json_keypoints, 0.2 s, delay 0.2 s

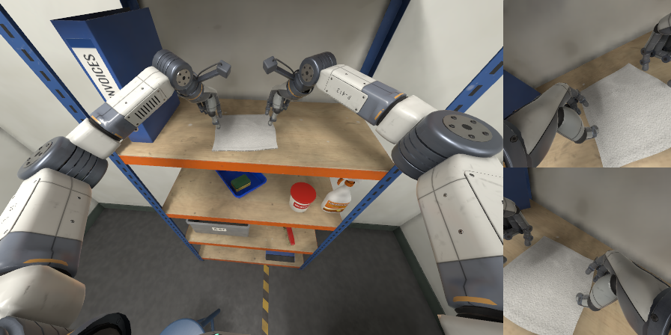R 635 -10 1360, -3 31 -95, 98 20 4, 27, tips 15 17 124, 15 76 125, 6 43 75, -10 40 66, -22 39 60. L 606 159 1358, 5 -21 -98, -99 -10 -3, 28, tips 15 -17 124, 16 -76 125, 6 -44 74, -10 -40 66, -21 -39 60. Camera 119 7 1666, 67 6 -74, 8 -100 0
{"right": {"points": [638.3, -46.4, 1474.6, 612.0, -14.3, 1359.6, 658.4, -5.1, 1361.3], "thumb": [14.8, 17.4, 124.3], "index": [15.2, 76.2, 125.4], "middle": [6.0, 43.1, 74.6], "ring": [-9.7, 40.3, 65.6], "little": [-21.5, 39.0, 60.0]}, "left": {"points": [600.4, 183.3, 1475.5, 582.2, 156.2, 1357.6, 629.7, 161.1, 1358.8], "thumb": [15.3, -17.2, 124.4], "index": [15.6, -76.1, 125.1], "middle": [5.9, -43.8, 74.3], "ring": [-9.9, -39.8, 66.1], "little": [-21.2, -38.9, 59.6]}}

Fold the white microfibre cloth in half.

{"right": {"points": [644.7, -49.7, 1474.8, 617.8, -17.8, 1359.8, 664.4, -8.5, 1361.3], "thumb": [14.9, 17.4, 124.4], "index": [14.7, 76.2, 125.4], "middle": [5.9, 43.1, 74.7], "ring": [-9.9, 39.7, 66.3], "little": [-21.3, 39.0, 60.1]}, "left": {"points": [603.4, 182.6, 1474.2, 586.3, 155.1, 1356.2, 633.9, 160.2, 1357.8], "thumb": [15.3, -16.8, 124.3], "index": [15.5, -76.3, 125.1], "middle": [5.9, -43.9, 74.6], "ring": [-10.0, -40.3, 65.9], "little": [-20.7, -38.8, 59.2]}}
